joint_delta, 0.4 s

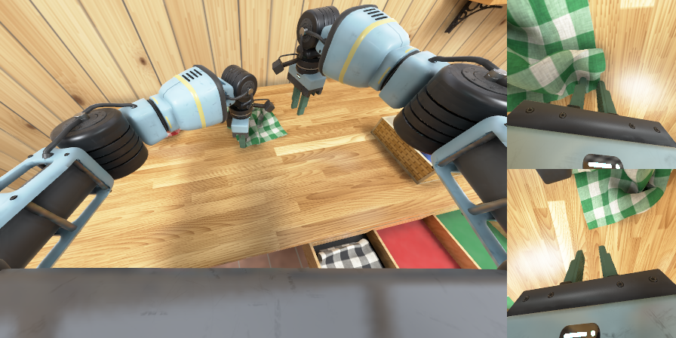R joints 122 9 -86 40 -92 93 -82, 685 -144 910, 0 0 -100, 92 39 1, 28. L joints 111 5 -84 55 -101 88 -44, 625 37 814, 1 0 -100, -100 6 -1, 20. Torso joints 358. Base. Head 0 55. Camera 203 0 1248, 57 0 -82, 0 -100 0

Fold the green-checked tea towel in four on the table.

R500499500497500500499500 L497496500490501499494497 B500500500
